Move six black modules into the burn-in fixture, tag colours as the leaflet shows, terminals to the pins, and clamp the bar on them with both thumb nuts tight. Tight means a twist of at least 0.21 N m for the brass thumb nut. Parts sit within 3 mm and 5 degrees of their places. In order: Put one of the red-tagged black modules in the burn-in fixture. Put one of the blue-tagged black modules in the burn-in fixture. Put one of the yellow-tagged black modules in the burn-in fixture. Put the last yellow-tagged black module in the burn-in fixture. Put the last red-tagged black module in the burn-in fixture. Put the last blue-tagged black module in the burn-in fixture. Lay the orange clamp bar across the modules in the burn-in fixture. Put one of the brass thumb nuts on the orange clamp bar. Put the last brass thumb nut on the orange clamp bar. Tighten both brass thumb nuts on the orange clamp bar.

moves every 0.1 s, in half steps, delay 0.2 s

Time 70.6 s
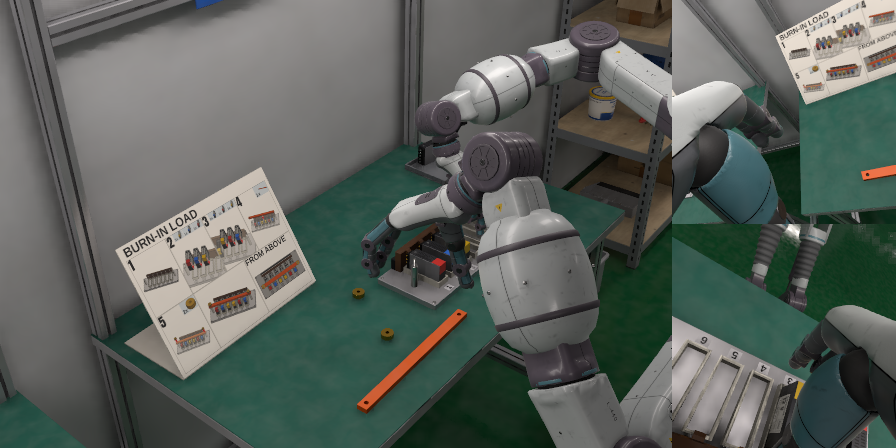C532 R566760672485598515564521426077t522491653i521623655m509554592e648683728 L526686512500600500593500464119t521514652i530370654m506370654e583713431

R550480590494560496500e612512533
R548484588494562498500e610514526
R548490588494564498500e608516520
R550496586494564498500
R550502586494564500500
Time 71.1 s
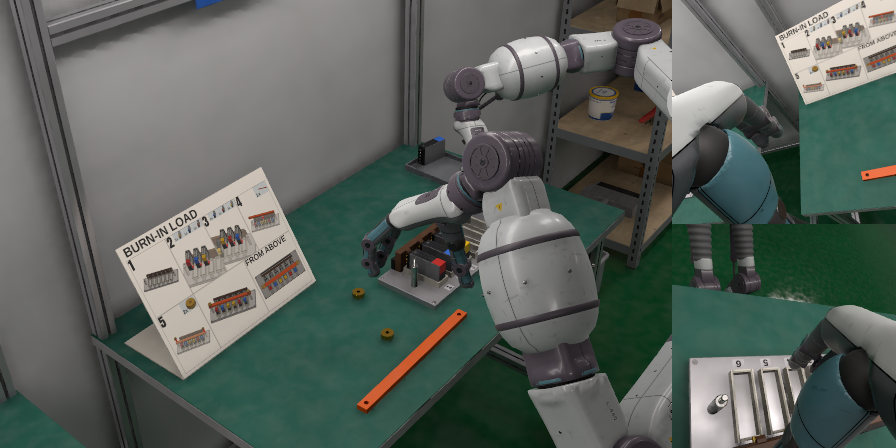C532 R579754696496599515518515403076t522492653i521623655m509554592e676685737 L526686513500600500593500464119t521514652i530370654m506370654e583713431

R550510588494562502500
R552516588494562502500e606534500
R554520590494560502500e604532494
R554520590496556502500e598530490
R552524586498548502500
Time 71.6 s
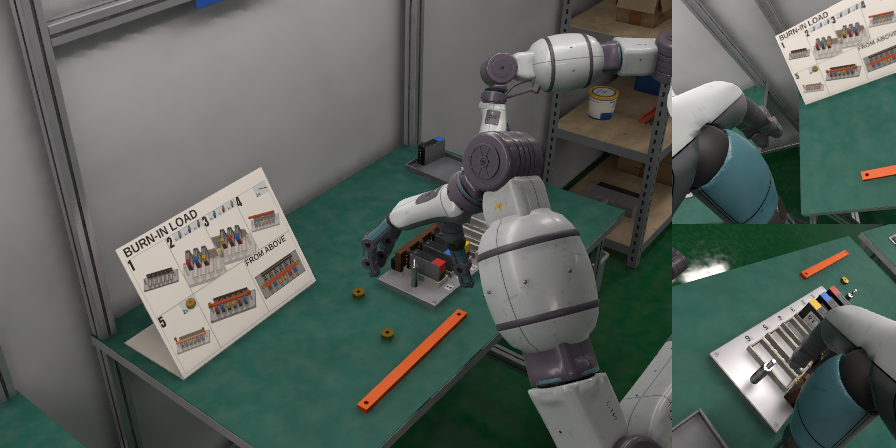C532 R593756719503600509461509408076t522492653i521623655m509554592e705693740 L527686513500600500593500464119t521514652i530370654m506370654e583713431

R546522580498538504500
R536524562498526502500
R526522544500516500500
R512514524502508500500
hold
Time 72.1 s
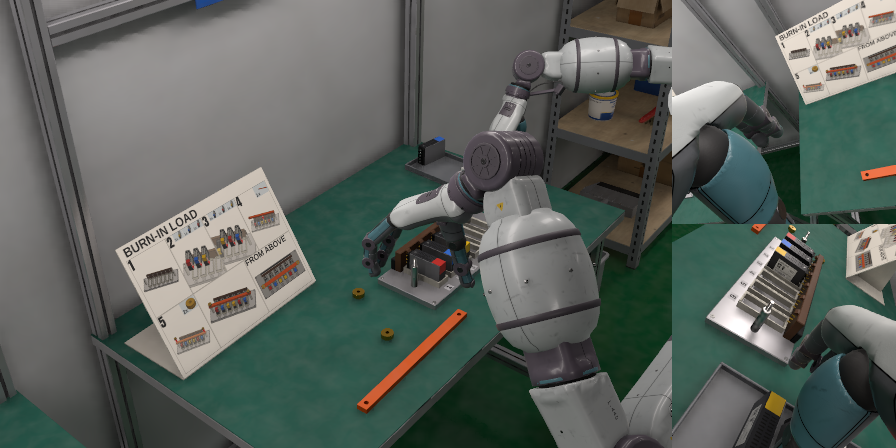C532 R604762739504600504431506428076t522492653i521623655m509554592e725700737 L527686513500600500593500464119t521514652i530370654m506370654e583713431

hold
hold
R500520498
R500540498
R502550498
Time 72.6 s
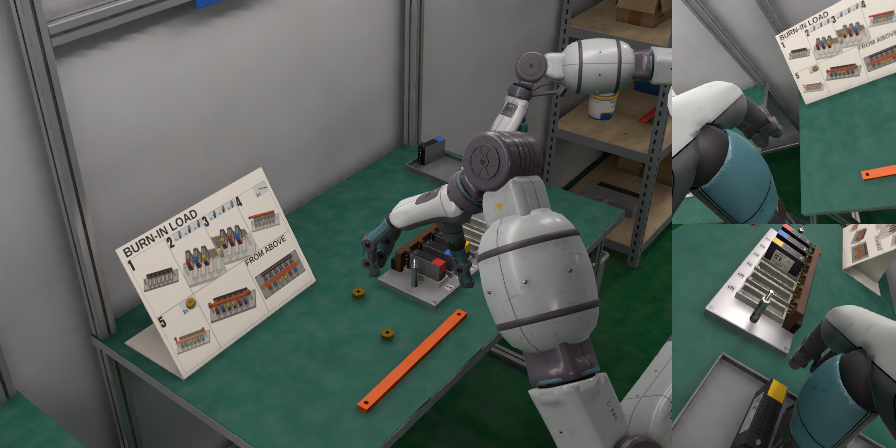C532 R605763741504600505429506429076t522492653i521623655m509554592e727701737 L527686512500600500593500464119t521514652i530370654m506370654e583713431

R500546500
R500536500
R500526500
hold
R500504500
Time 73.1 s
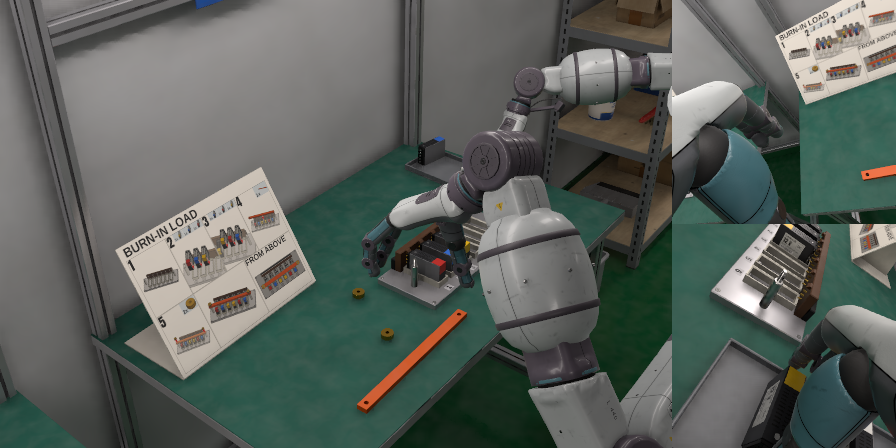C532 R605775741504600505429506429076t522492653i521623655m509554592e726702737 L527686513500600500593500464119t521514652i530370654m506370654e583713431

hold
Rt500504500i500498500
Rt500507500i500494500
Rt500510500i500492499
Rt500510500i500507498
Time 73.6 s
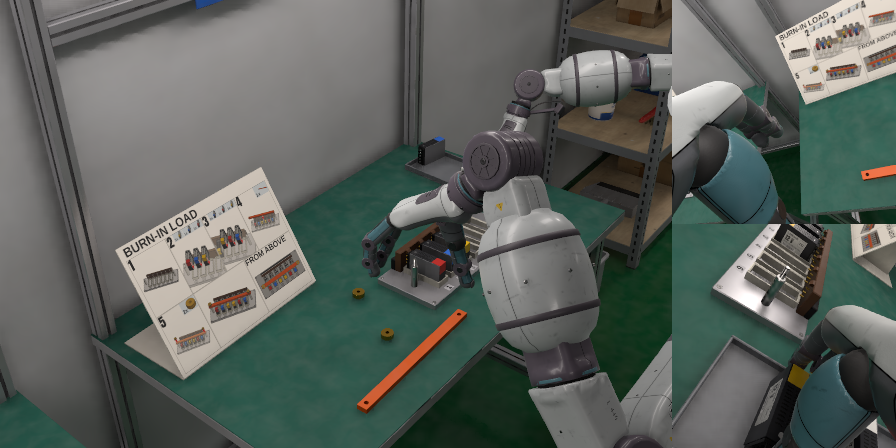C532 R605776741504600505430506429072t522494653i522619656m509554592e726702737 L527686513500600500593500464119t521514652i530370654m506370654e583713431

Rt500501500i500507498
Rt500505501i500498501m500500498
Rt500514501i501483502m500499496
Rt500518500i501481501
Rt500516500m500500496
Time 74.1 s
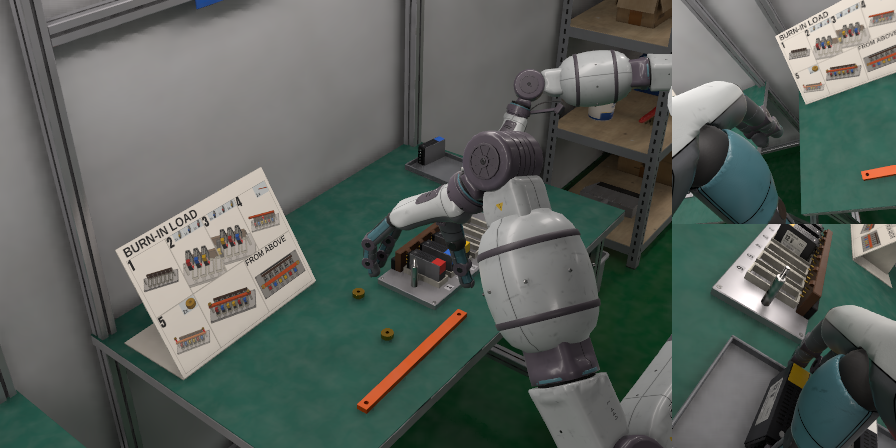C532 R605776741504600505429506429061t522504654i522617656m509554591e726702737 L527686513500600500593500464119t521514652i530370654m506370654e583713431

Rm500500496
Rt501516500i501485501m500500496
Rm500500496
Rm500500496
hold
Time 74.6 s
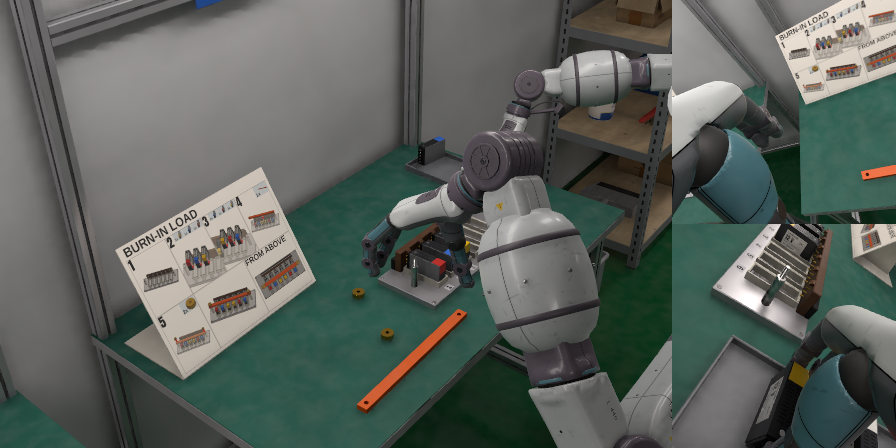C532 R605776741504600505429506429057t522507654i522614655m509553584e726702737 L527686513500600500593500464119t521514652i530370654m506370654e583713431

Rm500501497
R500496500
R500490500
R500476500i500485501m500501499
R500458500
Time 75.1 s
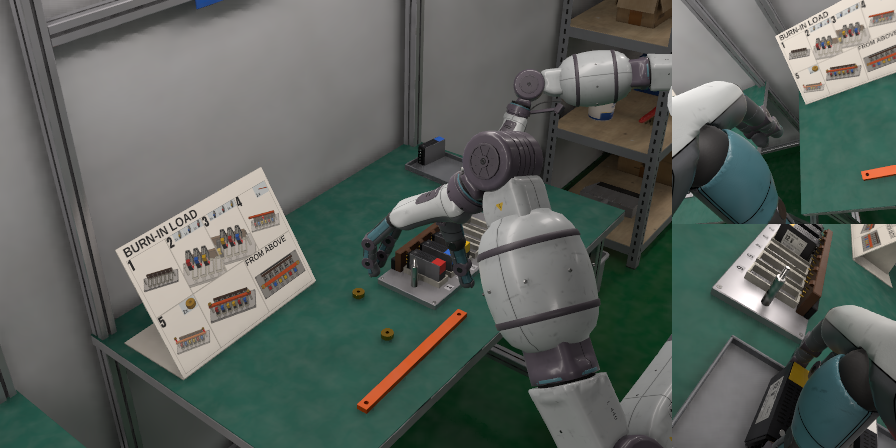C532 R605776741504600505430506429057t522507654i522614656m509554580e726702737 L527686513500600500593500464119t521514652i530370654m506370654e583713431

R500442500
R498432500
R498438500
R500450500
R500468500
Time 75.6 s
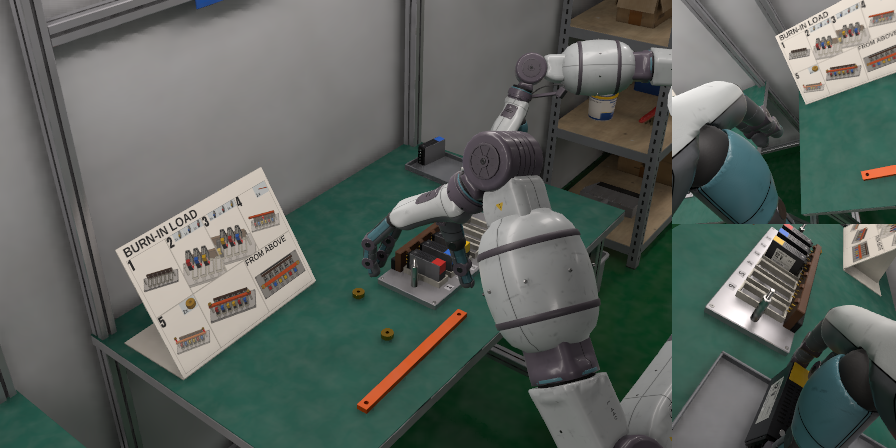C532 R605762741504600505430506429058t522507654i521614655m509555579e727701737 L527686513500600500593500464119t521514652i530370654m506370654e583713431

hold
hold
hold
R490492480500492498500
R478484458500482498500e470482508 Le500500498
